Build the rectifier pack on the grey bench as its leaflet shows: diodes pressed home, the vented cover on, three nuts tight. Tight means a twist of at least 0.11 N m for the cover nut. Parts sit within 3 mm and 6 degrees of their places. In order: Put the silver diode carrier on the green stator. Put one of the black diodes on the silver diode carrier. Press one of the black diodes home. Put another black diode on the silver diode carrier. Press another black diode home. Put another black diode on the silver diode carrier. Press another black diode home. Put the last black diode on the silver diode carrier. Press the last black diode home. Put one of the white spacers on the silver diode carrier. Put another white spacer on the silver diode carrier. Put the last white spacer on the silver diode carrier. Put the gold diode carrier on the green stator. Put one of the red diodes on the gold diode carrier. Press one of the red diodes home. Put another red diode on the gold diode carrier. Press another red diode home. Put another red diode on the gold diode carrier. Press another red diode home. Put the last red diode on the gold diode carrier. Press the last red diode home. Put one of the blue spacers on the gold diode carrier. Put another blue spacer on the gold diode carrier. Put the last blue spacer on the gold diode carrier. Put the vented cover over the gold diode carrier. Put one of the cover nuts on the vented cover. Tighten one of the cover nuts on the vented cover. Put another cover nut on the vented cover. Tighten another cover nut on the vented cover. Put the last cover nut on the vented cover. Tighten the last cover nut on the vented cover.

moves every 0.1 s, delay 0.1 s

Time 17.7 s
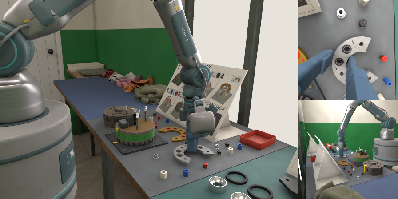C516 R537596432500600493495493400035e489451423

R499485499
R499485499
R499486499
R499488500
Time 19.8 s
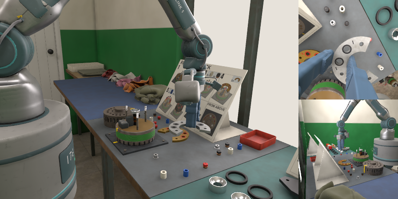C516 R535574433497600493458493409035e478437420

R486480507500517500500
R483481509500517500500
R480483512500517501500
R477486514500517501500
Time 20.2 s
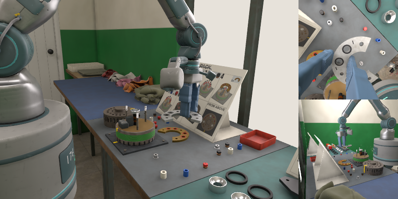C516 R530566437496600494437493423035e471431420

R476490515500518501500
R476492515500518500500
R475494514500518500500
R476496515500517500500
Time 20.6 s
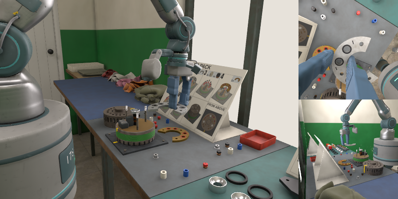C516 R520562443494600495419492442035e464426422

R476497515501517501500
R477498514501516501500
R478498513500515500500
R479499512500514500500
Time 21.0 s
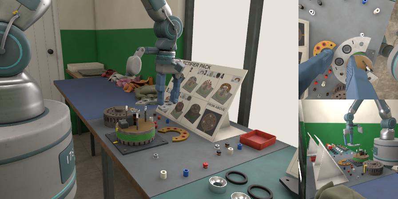C516 R510561450493600496407493465035e459424424

R481499512501514501500
R482500510501513501500
R484501509500512500500
R485501508500512500500
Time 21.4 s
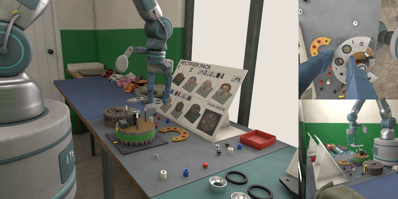C516 R502561455493600498401492485035e455422427

R487501507501511500500
R489502505501510501500
R491503504500509501500
R493504503500507500500
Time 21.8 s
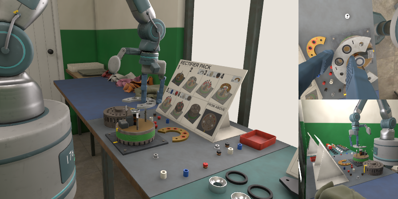C516 R497562459492600499400492502035e454422428

R494505502
R495505501501501500500
R497505501
R498502500
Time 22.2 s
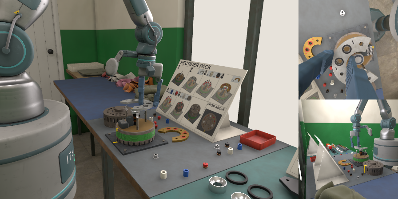C516 R495565460492600500401492508035e454423430

hold
hold
hold
hold
